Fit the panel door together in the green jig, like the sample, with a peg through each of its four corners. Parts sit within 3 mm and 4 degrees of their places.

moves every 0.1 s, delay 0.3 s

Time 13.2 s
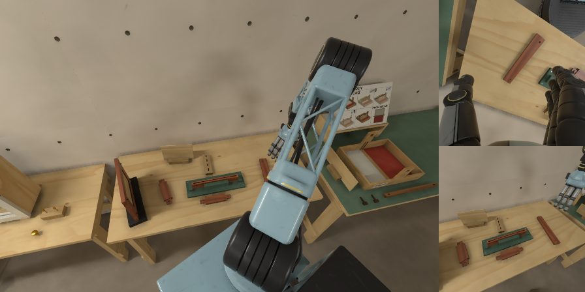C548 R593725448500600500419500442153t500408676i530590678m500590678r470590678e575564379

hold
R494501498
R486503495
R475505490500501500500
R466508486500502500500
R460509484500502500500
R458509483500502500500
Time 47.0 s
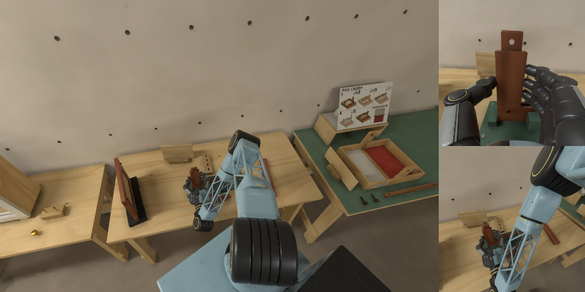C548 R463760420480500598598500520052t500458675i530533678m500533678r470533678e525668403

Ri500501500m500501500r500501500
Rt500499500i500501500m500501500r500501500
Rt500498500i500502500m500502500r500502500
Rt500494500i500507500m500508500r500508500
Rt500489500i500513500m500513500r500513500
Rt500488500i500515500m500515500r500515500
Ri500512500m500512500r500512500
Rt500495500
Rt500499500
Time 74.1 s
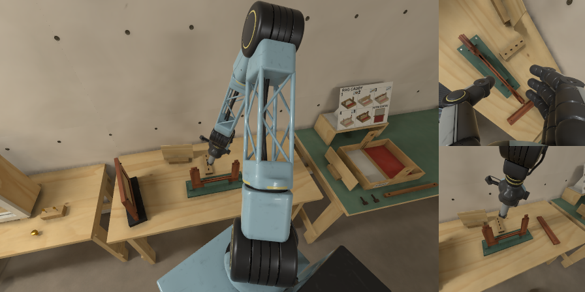C548 R492717433490592538548470583068t500453676i530544678m500544678r470544678e528544380

R477503516496494497500
R478504517496493497500
R474504518495492496500
R471504519494492495500e444516494
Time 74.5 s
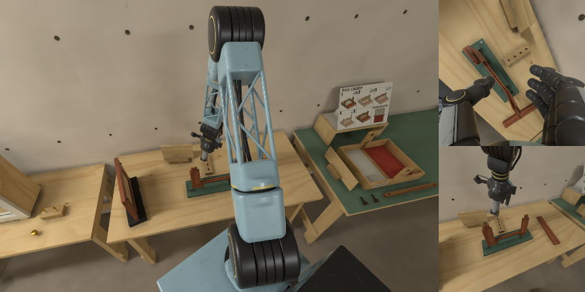C548 R482719439491595530539475589068t500453676i530544678m500544678r470544678e507545379

R467505521494491495500
R466506523494490495500
R465507525493490495500e452530499
R463508525493490495500
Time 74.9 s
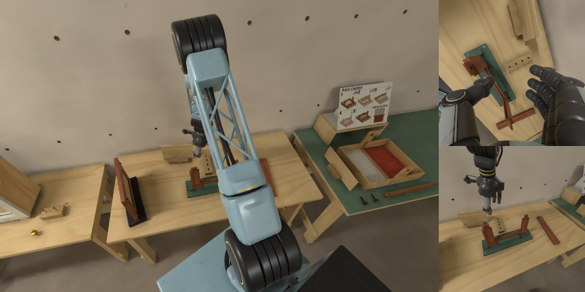C548 R471720447493597522527481594068t500453676i530544678m500544678r470544678e486550378

R462510525494490495500
R465512525496492497500
R466513524497494498500
R467514523498496499500
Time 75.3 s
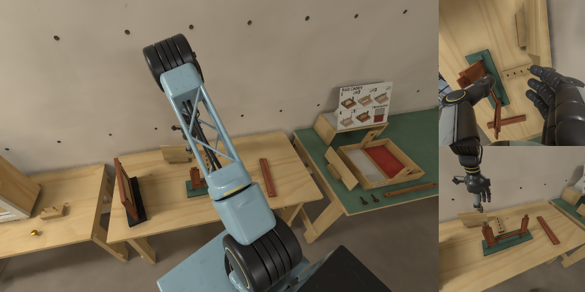C548 R457723457497599511511489599068t500453676i530544678m500544678r470544678e468561378

R465516522498496500500
R467518521499496500500
R468518522499496500500
R467518523499496500500
